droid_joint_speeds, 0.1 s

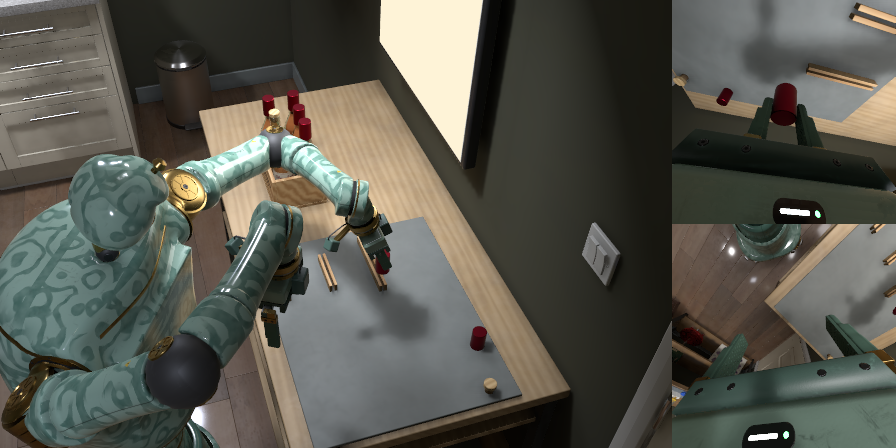R joints 135 6 -96 98 158 -101 119, 346 45 1180, 0 0 -100, 0 100 0, 110. L joints 61 69 -51 120 101 -116 112, 463 379 1005, 30 17 -94, -50 86 0, 32. Torso joints 335. Base. Camera 632 -703 2161, -18 70 -69, 97 23 -1

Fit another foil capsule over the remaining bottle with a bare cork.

[0.00, 0.00, 0.00, 0.00, 0.00, 0.00, 0.00, 0.00, -0.24, 0.95, 0.24, 0.31, 0.16, 0.67, -0.61, 0.80, 0.000, 0.000, 0.000, 0.00]
